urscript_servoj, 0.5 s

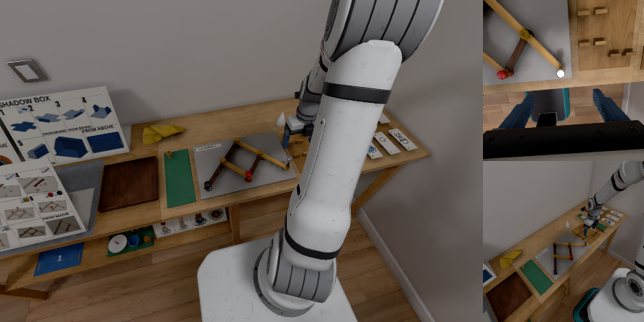R joints 26 23 120 0 37 -27, 461 -197 212, 0 0 -100, 1 -100 0, 91. Torso joints 580. Base. Head -14 53. Camera -5 132 803, 58 -15 -80, -24 -97 0
servoj([0.4567, 0.3959, 2.0858, -0.0031, 0.6544, -0.4675])
rq_move(43)
set_torso([0.580])
set_base([0.000, 0.000, 0.0000])
set_head([-0.2433, 0.9252])

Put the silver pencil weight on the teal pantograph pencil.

servoj([0.5057, 0.2734, 2.0630, -0.0059, 0.8080, -0.5152])
rq_move(0)
